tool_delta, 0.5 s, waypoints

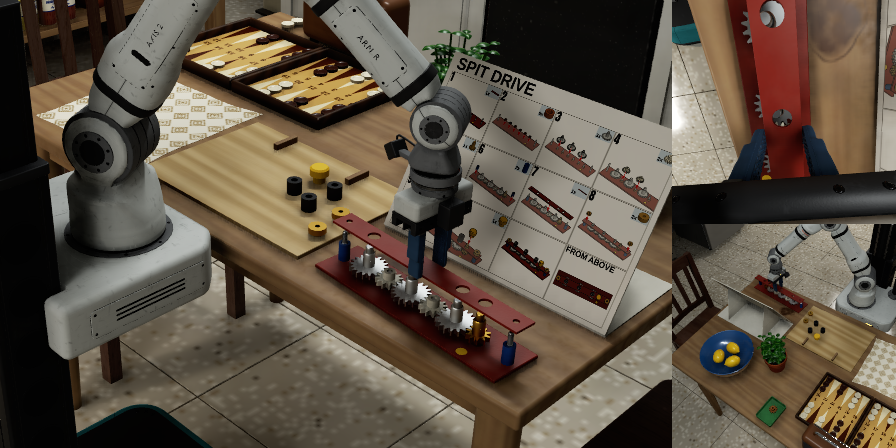R 157 840 1338, 0 100 0, 75 0 66, 38. Base. Camera 920, 2 50 86, 100 -3 0

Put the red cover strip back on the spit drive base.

R500493505500500500489 B500500500
